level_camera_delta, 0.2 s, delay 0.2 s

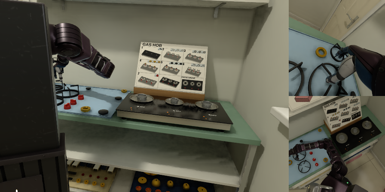R -514 303 1108, -3 100 2, -75 -4 66, 69, tips 13 -2 104, 20 80 105, 5 80 105, -8 34 55, -18 33 50. Base. Camera 417, 2 33 94, 100 -6 0

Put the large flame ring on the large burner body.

R422538510497496497501t500500500i500500500m500499500r500500500l500500500 B500500500
